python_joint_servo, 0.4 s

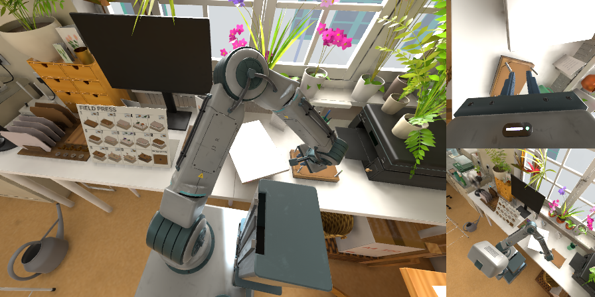R joints 104 45 -53 111 81 57 -55, -320 -378 166, 2 -46 -89, 51 -76 40, 24. Torso joints 504. Base. Head -80 53. Camera -64 76 773, 10 -60 -80, -99 -17 0
arm.servo_j([1.823, 0.781, -0.930, 1.945, 1.412, 0.998, -0.954])
arm.gripper.move(0.024)
torso.move(0.504)
base.move(0.000, 0.000, 0.000)
head.move(-1.400, 0.919)

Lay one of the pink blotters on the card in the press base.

arm.servo_j([1.486, 0.571, -0.981, 2.225, 1.304, 0.767, -1.313])
